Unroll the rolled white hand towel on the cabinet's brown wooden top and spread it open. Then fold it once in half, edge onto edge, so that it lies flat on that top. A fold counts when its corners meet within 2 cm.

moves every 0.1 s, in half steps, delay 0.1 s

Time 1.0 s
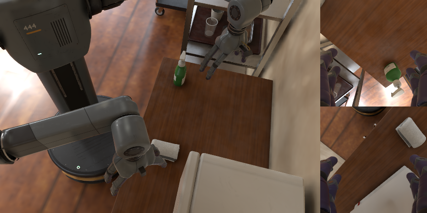C560 R489708313500600500586500551151t522413676i522587676m478587676r478413676e381655310 L570705423500600500414500449151t522588676i522412676m478412676r478588676e523667513

hold
R500498500 L500496500
R500490500e500490500 L500490500e500490500
R500480500e500480500 L500480500e500480500
R498470500e500470500 L498472500e500470500
R498464500e500464500 L498464500e500464500
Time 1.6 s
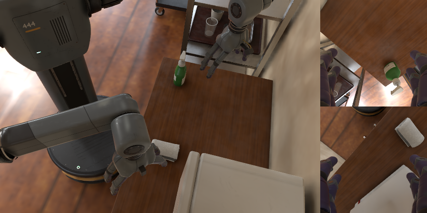C560 R489704314500600500586500551151t522413676i522587676m478587676r478413676e381651310 L571701422500600500414500449151t522588676i522412676m478412676r478588676e523663513

R500456500e500458500 L498454500e500460500
R500448500e500456500 L500448500e502458498
R500450500e500456500 L500450500e502458498
R498456500e500458500 L500458500e500458500
R498458500e500458500 L500458500e500456500
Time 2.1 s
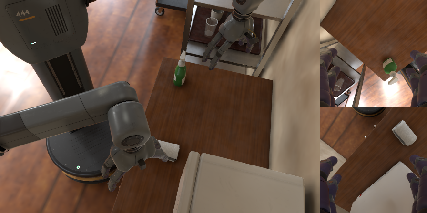C560 R489693314500600500586500551151t522413676i522587676m478587676r478413676e381642310 L570689423500600500414500449151t522588676i522412676m478412676r478588676e523654513

R500456500e500456500 L500456500e500456500
R500456500e500456500 L498456500e500456500
R500458500e500458500 L498458500e500458500
R500460500e500460500 L500460500e500458500
R500458500e500458500 L500458500e500458500
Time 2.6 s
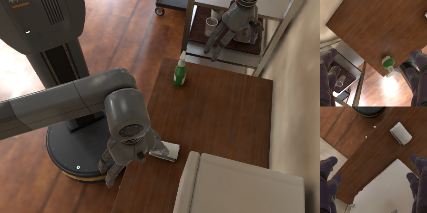C560 R489680314500600500586500551151t522413676i522587676m478587676r478413676e381628310 L570677423500600500414500449151t522588676i522412676m478412676r478588676e523640513

R498460500e500458500 L500458500e500458500
R498458500e498458500 L500458500e500458500
R498456500e500458500 L498458500e500458500
R500458500e500458500 L498460500e500458500
R500460500e500460500 L500460500e500460500
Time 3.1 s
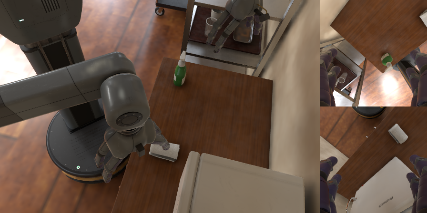C560 R489669314500600500586500551151t522413676i522587676m478587676r478413676e381619310 L570666423500600500414500449151t522588676i522412676m478412676r478588676e523631513

R500460500e500460500 L500458500e500460500
R500460500e500460500 L500458500e500460500
R500458500e500460500 L500458500e500460500
R500458500e500460500 L500458500e500458500
R498460500e500458500 L498460500e500458500
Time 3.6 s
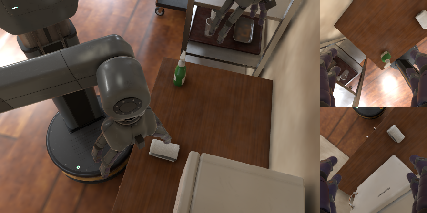C560 R489657314500600500586500551151t522413676i522587676m478587676r478413676e381605310 L571654423500600500414500449151t522588676i522412676m478412676r478588676e523617513

R498460500e498458500 L498460500e500460500
R500460498e500460500 L500462500e500460500
R500464500e500462500 L500464500e500460500
R500472500e500466500 L500470500e498462502
R500480500e498474500 L500480500e498472502
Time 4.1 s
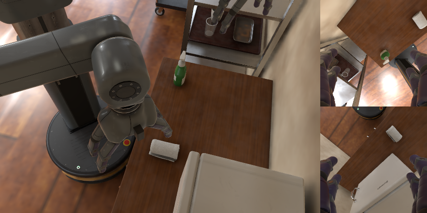C560 R489647314500600500586500551151t522413676i522587676m478587676r478413676e381595310 L571644423500600500414500449151t522588676i522412676m478412676r478588676e523606513

R498490500 L498490500e500486498
hold
hold
hold
L500498500
R500498500 Le500514496
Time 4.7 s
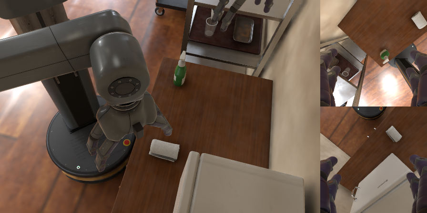C560 R489646313500600500586500551151t522413676i522587676m478587676r478413676e381593310 L570643422500600500414500449151t522588676i522412676m478412676r478588676e523605513

Le499522494
Le499522494
Le501522490
Le501520490
Le499522492
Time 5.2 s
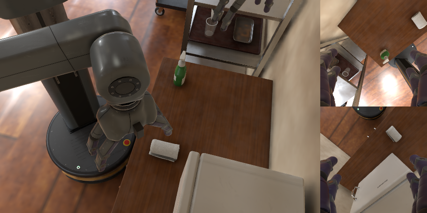C560 R489646314500600500586500551151t522413676i522587676m478587676r478413676e381593310 L570643423500600500414500449151t522588676i522412676m478412676r478588676e523610511

Lt500498500i500502500m500502500r500498500e499524490
R494500499 L496514496500498500500t500495500i500505500m500505500r500495500
R488500497 L493536491500496500500t500495500i500505500m500505500r500495500e495500506
R482500496 L489562485500492500500t500496500i500505500m500505500r500495500
R475498494 L486580479500488500500t500497500i500505500m500505500r500495500
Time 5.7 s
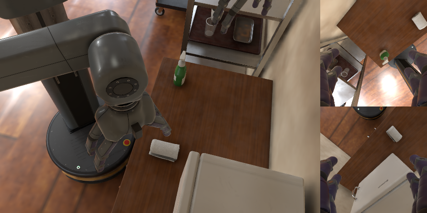C560 R487646313500600500586500551151t522413676i522587676m478587676r478413676e379593309 L570648421500600500415500447146t522583676i522418676m478418676r478582676e522614511

R469500491 L484592477500488500500t500497500i500505500m500505500r500495500
R467500491 L484596477500488498500i500504500m500504500r500496500
R465500491 L484596477498486498500t500497500i500504500m500504500r500496500
R465500491 L484596477498486500500t500497500i500504500m500504500r500496500
R463500491 L484596477498488500500t500496500i500504500m500504500r500496500
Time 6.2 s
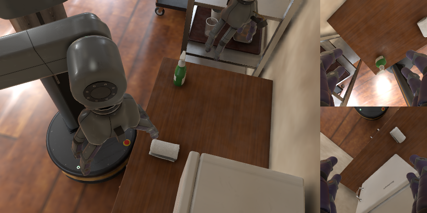C560 R479646311500600500586500551151t522413676i522587676m478587676r478413676e370594308 L565674415500600501422500437133t522578676i522425676m478425676r478575676e521615510

R463498491 L484596475498488498500t500496500i500504500m500504500r500496500e503514490
R465500489 L479594470498486498500t500496500i500504500m500504500r500496500e507516483
R465500489 L475590462498486500500t500497500i500504500m500504500r500496500
R465500491 L468578455498486498500t500497500i500504500m500504500r500496500
R467500491 L462564451498484498500t500497500i500504500m500504500r500496500
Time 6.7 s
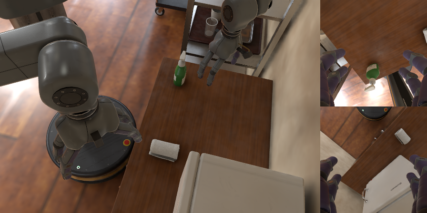C560 R470646309500600500586500551151t522413676i522587676m478587676r478413676e362594307 L560698408499600501430500429122t522572676i522430676m478430676r478570676e525616506

R467500491 L455548444496484500500t500497500i500504500m500504500r500496500e511530465
R467500491 L448536438496484500500t500496500i500504500m500504500r500496500e501550464
R467500493 L442526435496484498500t500496500i500505500m500505500r500495500e495560460
R467500493 L438514429498484498500t500496500i500505500m500505500r500495500e496556454
R465500489 L435504423498484500500t500497500i500505500m500505500r500495500e497554446
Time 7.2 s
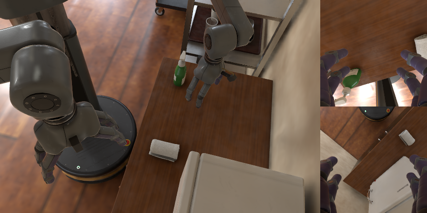C560 R461646306500600500586500551151t522413676i522587676m478587676r478413676e353595307 L547711393500600500442500419111t522567676i522436676m478436676r478564676e528625495

R463500489 L433498422498484500500t500497500i500505500m500505500r500495500e491556441
R463500489 L431500424500484500500t500496500i500505500m500505500r500495500e484560437
R465500489 L431500424500484500500t500496500i500505500m500505500r500495500e482558433
R465500491 L431500426498484500500t500496500i500505500m500505500r500495500e480556431
R465500493 L433498426498484500500t500496500i500505500m500505500r500495500e476552430
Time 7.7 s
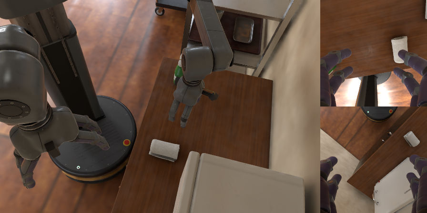C560 R450646303500600500586500551151t522413676i522587676m478587676r478413676e342594309 L527711370500600500456500410097t522560676i522444676m478444676r478556676e523644474

R467500493 L433498426500484500500t500496500i500505500m500505500r500495500e473546426
R473500492 L435498425500486500500t500496500i500505500m500505500r500495500e473538426
R477500494 L440500431498488500500t500496500i500505500m500505500r500495500
R482500496 L453500448498490500500t500496500i500505500m500505500r500495500e489512447
R488500497 L467500467500492500500t500496500i500505500m500505500r500495500e505498463
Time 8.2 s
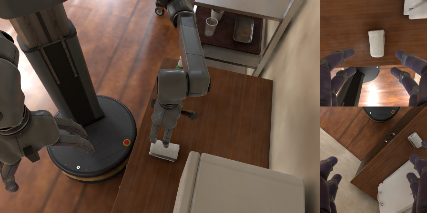C560 R443646301500600500586500551151t522413676i522587676m478587676r478413676e335594310 L510711350500600500469500405084t522554676i522451676m478451676r478549676e517653455

L484498483t500495500i500505500m500505500r500495500e506494481
R500500502 Lt500495500i500505500m500505500r500495500
L500500502498500500500t500495500i500505500m500505500r500495500
Lt500495500i500505500m500505500r500495500
Lt500495500i500505500m500505500r500495500
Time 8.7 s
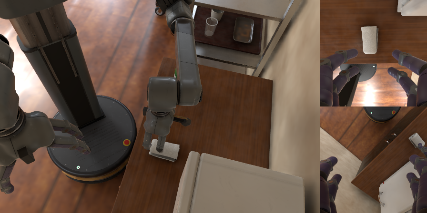C560 R442646301500600500586500551151t522413676i522587676m478587676r478413676e334594310 L507711347500600500472500404070t522547676i522458676m478458676r478542676e518653453

Lt500495500i500505500m500505500r500495500
Lt500495500i500505500m500505500r500495500
Lt500495500i500505500m500505500r500495500
Lt500495500i500505500m500505500r500495500
Lt500495500i500505500m500505500r500495500
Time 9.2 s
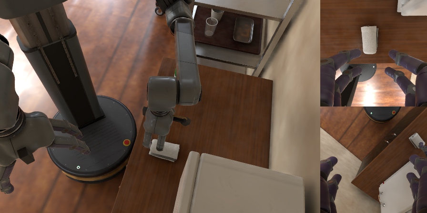C560 R441647301500600500586500551151t522413676i522587676m478587676r478413676e334594310 L507711347500600500472500404055t522539676i522465676m478465676r478535676e518653453

Lt500494500i500505500m500505500r500495500
Lt500494500i500505500m500505500r500495500
Lt500494500i500505500m500505500r500495500
Lt500494500i500505500m500505500r500495500
Lt500494500i500505500m500505500r500495500
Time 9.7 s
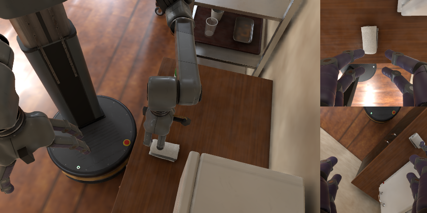C560 R441646301500600500586500551151t522413676i522587676m478587676r478413676e334594310 L507711347500600500472500404040t522531676i522472676m478472676r478528676e518653453

Lt500494500i500505500m500505500r500495500
Lt500494500i500505500m500505500r500495500
Lt500494500i500505500m500505500r500495500
Lt500494500i500505500m500505500r500495500
Lt500494500i500505500m500505500r500495500
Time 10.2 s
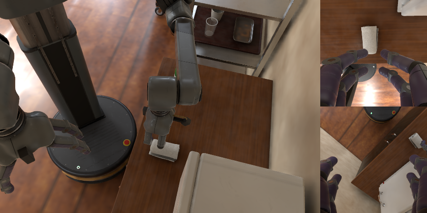C560 R441646301500600500586500551151t522413676i522587676m478587676r478413676e334594310 L507711347500600500472500404022t522521676i522480676m478480676r478520676e518653453

Lt500494500i500505500m500505500r500495500
Lt500494500i500505500m500505500r500495500
Lt500494500i500505500m500505500r500495500
Lt500494500i500505500m500506500r500495500
Lt500494500i500506500m500506500r500494500
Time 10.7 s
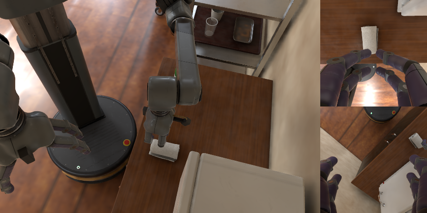C560 R441646301500600500586500551151t522413676i522587676m478587676r478413676e334594310 L507711347500600500472500404005t522511676i522487676m478487676r478513676e518653453

Lt500495500i500506500m500506500r500494500
L504516496t500498499i500502499m500502499r500498499
L509536489500498500500t500492496i500512495m500511495r500489495
L513560483500496500500t500492497i500510496m500510496r500490496
L516576479t500495499i500506498m500506498r500495498
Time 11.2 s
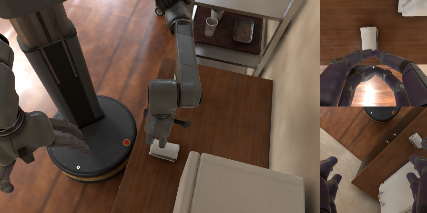C560 R441646301500600500586500551151t522413676i522587676m478587676r478413676e334594310 L507715346500600500472500404000t522507676i522491676m478492676r478508676e517653452

L518582480498496500500t500496499
L517578486t500497498i500505498m500505498e479516488
L512568501498498498500m500504498
L510556519
L509540531r500496498
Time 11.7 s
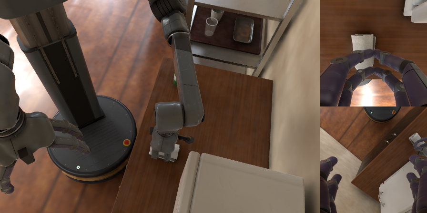C560 R442647301500600500586500551151t522413676i522587676m478587676r478413676e334594310 L512736342500600500475500403000t522507676i522491676m478493676r478508676e513657448

L509526535
L509516537t500496498i500506497m500506498r500494498
L511510539t500488494i500518491m500517492r500483492
L510510541t500480489i500528484m500528484r500472484
L510508541t500478488i500531482m500530482r500470482
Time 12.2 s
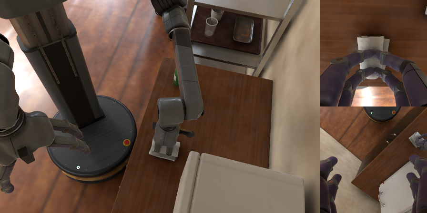C560 R441646301500600500586500551151t522413676i522587676m478587676r478413676e334594310 L514743352500600499475500403000t522506676i522492676m478493676r478508676e514656457

L510506541r500470483
L510506541m500530483
L509504539e503494536
L509504537
L506502526
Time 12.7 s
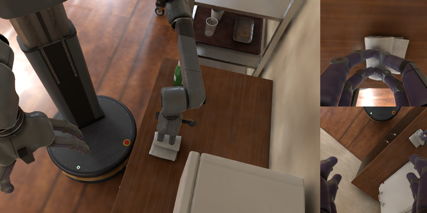C560 R441647301500600500586500551151t522413676i522587676m478587676r478413676e334594310 L517744363500600499475499403000t522505675i522492675m478494675r478507675e516653467

L503500510
hold
hold
L500484496512500499500
L497470492522500496500
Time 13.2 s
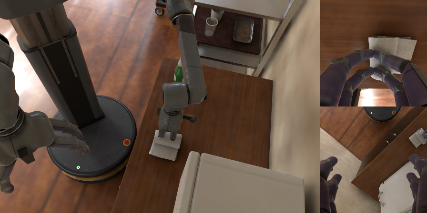C560 R441646301500600500586500551151t522413676i522587676m478587676r478413676e334594310 L518745366500600499475499403000t522505675i522492675m478494675r478507675e516652470

L494474472520500496500
L488488455512500497500t500479489
L485496443
L485502439
L483504441
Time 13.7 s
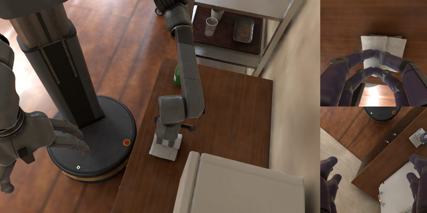C560 R441647301500600500586500551151t522413676i522587676m478587676r478413676e334594310 L515740356503599512475512404000t522505675i522492675m478494675r478507675e515656451

L483506443
L486516455t500482490i500527485m500526485r500474485
L491528471t500489494i500518491m500517491r500483491
L499534492t500496497i500509496m500507496r500492496e501496484
L501530506t500500499i500502499m500501499r500499499e508492499
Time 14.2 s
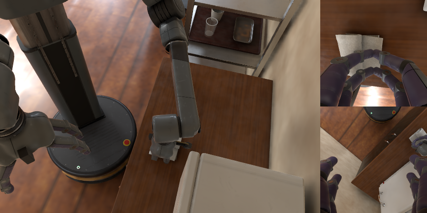C560 R441647301500600500586500551151t522413676i522587676m478587676r478413676e334594310 L512744345503599513475513404000t522505675i522492675m478494675r478507675e511657441

L505524516
L504516518t500499499m500502499
L503508512
Lt500494497i500508496m500508496r500492496
Lt500486493i500519490m500519490r500481490
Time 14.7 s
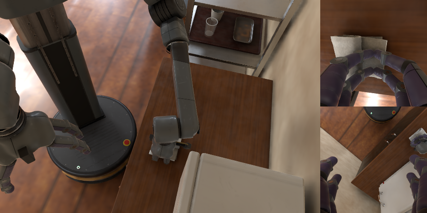C560 R442646301500600500586500551151t522413676i522587676m478587676r478413676e334594310 L513750348503599512475512404000t522508675i522492676m478492675r478509675e512656442

Lt500478489i500530483m500530483r500470483
hold
L500504502
L500506502
L498506502
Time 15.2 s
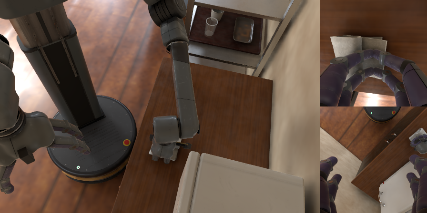C560 R441646301500600500586500551151t522413676i522587676m478587676r478413676e334594310 L513751348503599512475512404000t522505674i522492675m478494674r478507674e512656442

L500506500t500480489i500530483r500471484
Lt500479489i500531483m500529484r500470484
hold
hold
L500502502
Lt500480490i500530484m500529484r500472484
